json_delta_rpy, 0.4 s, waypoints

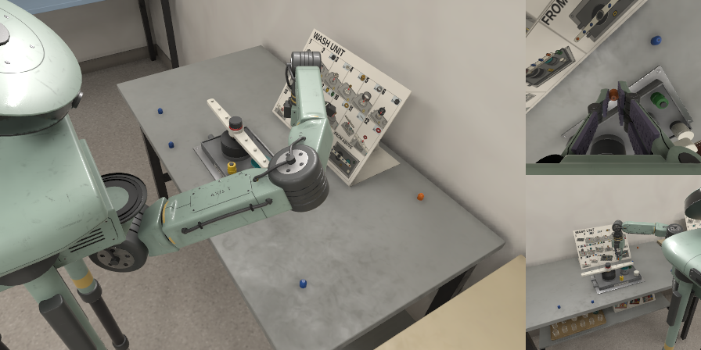R 747 149 86, 0 0 -100, -63 -77 0, 14. Base. Camera 214 -572 824, 36 63 -69, 87 -50 0

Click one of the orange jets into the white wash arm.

{"arm": {"position": {"x": -45.9, "y": 139.7, "z": 45.9}, "rotation": {"roll": 0.3, "pitch": -0.2, "yaw": -12.5}, "grip": 0.07}, "base": {"forward": 0.1, "left": 0.1, "turn_left": 0.0}}
